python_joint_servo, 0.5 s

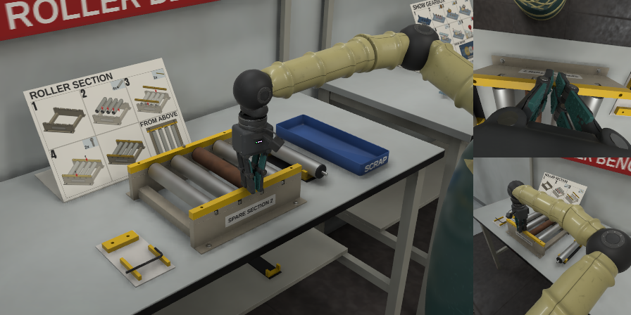R joints 108 -1 89 97 -72 -87 -85, 542 303 117, 1 0 -100, -3 100 0, 8. Torso joints 505. Camera -443 852 783, 78 -41 -47, -46 -89 -1
arm.servo_j([1.892, -0.015, 1.551, 1.688, -1.261, -1.512, -1.478])
arm.gripper.move(0.008)
torso.move(0.505)

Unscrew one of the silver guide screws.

arm.servo_j([1.809, 0.004, 1.625, 1.698, -1.329, -1.595, -2.472])
arm.gripper.move(0.000)
